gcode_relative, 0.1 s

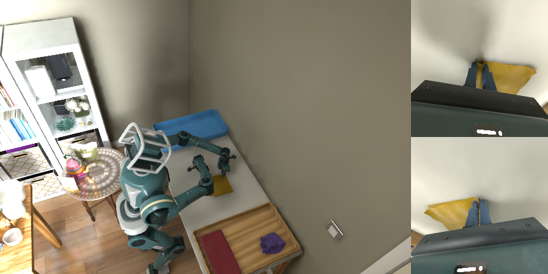R 444 109 775, 22 -14 -97, 7 99 -13, 5. L 580 104 774, -3 -13 -99, -4 -99 13, 13. Base. Camera -37 -936 2451, 27 62 -73, 93 -36 4

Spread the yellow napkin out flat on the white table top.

T1 G91 G1 X0.4 Y0.9 Z3.0 A0.0 B0.0 C0.0 S7.0
T2 G91 G1 X0.0 Y0.0 Z2.0 A0.0 B0.0 C0.0 S6.9
